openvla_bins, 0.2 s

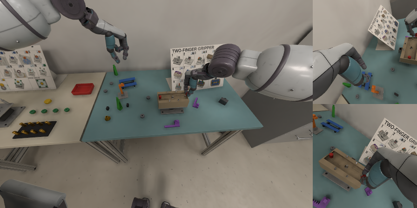R 178 -70 591, -4 70 71, -19 -71 68, 1, tips 22 41 153, 25 70 156, 9 56 78. L -180 -235 530, 0 63 77, -59 62 -51, 10, tips 21 -37 153, 23 -79 155, 9 -54 93. Base. Head 11 51. Camera 559, 0 -63 -77

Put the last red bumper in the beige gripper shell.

127 127 139 127 136 138 0 128 128 128 128 128 128 128 128 128 128 128 128 128 128 128 22 128 128 128 128 128 128 128 128 128 128 128 128 128 128
